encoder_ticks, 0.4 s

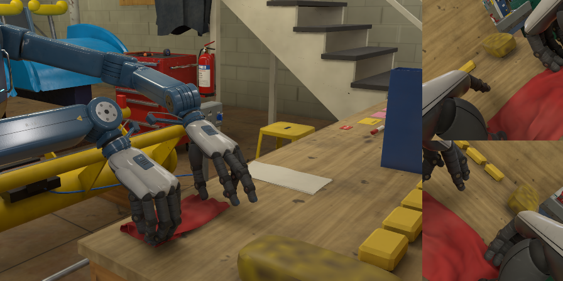R joints 28 70 -38 119 35 -81 76, 655 -487 882, 0 1 -100, 83 -56 0, 35, tips 22 25 177, 30 82 178, 6 82 178, -18 83 173, -40 86 155. L joints 75 -2 -88 64 66 -41 17, 795 -333 895, 4 -15 -99, -58 80 -14, 122, tips 23 -38 177, 33 -164 170, 6 -197 162, -18 -80 173, -40 -147 146. Torso joints 380. Camera 681 -1382 1345, 10 96 -28, 99 -11 -1
2367,2841,1618,3401,2441,1124,2916,35,22,25,177,30,82,178,6,82,178,-18,83,173,-40,86,155,2906,2020,1047,2772,2801,1581,2247,122,23,-38,177,33,-164,170,6,-197,162,-18,-80,173,-40,-147,146,380

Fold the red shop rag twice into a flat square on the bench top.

2367,2838,1616,3397,2445,1122,2913,36,22,26,176,30,83,178,6,83,178,-18,83,173,-40,86,155,2907,1981,1079,2679,2939,1506,2124,122,23,-38,177,33,-169,167,6,-198,162,-18,-80,173,-39,-147,146,380
